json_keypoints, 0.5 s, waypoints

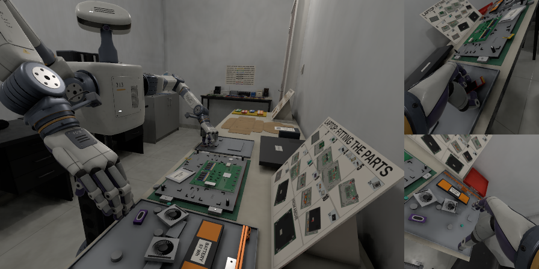R 414 -428 150, 0 0 -100, 100 0 0, 96, tips 15 -12 123, 21 106 124, 4 106 125, -13 107 122, -28 104 102. L 384 303 -8, 7 -21 -97, -77 61 -19, 15, tips 17 -25 106, 17 -67 108, 6 -44 74, -9 -40 66, -21 -39 59. Base. Camera 693 -665 380, -32 90 -30, 94 34 3
{"right": {"points": [413.7, -427.8, 270.3, 355.5, -427.8, 150.4, 471.5, -427.8, 150.2], "thumb": [14.9, -11.9, 123.1], "index": [21.1, 105.6, 124.2], "middle": [3.9, 106.2, 125.3], "ring": [-12.6, 106.7, 121.6], "little": [-28.1, 104.4, 102.2]}, "left": {"points": [375.9, 328.5, 108.5, 370.8, 313.8, -11.8, 398.1, 292.3, -5.1], "thumb": [17.0, -25.2, 106.4], "index": [17.1, -67.4, 107.9], "middle": [6.4, -43.7, 74.2], "ring": [-9.5, -40.1, 65.6], "little": [-20.9, -39.3, 59.4]}, "base": [0.0, 0.0, 0.000]}

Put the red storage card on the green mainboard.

{"left": {"points": [375.8, 328.5, 108.4, 373.9, 311.4, -11.2, 395.1, 294.7, -5.9], "thumb": [17.4, -29.4, 105.5], "index": [18.1, -58.7, 106.4], "middle": [6.4, -43.7, 72.2], "ring": [-9.5, -40.1, 64.6], "little": [-20.9, -39.3, 58.4]}}
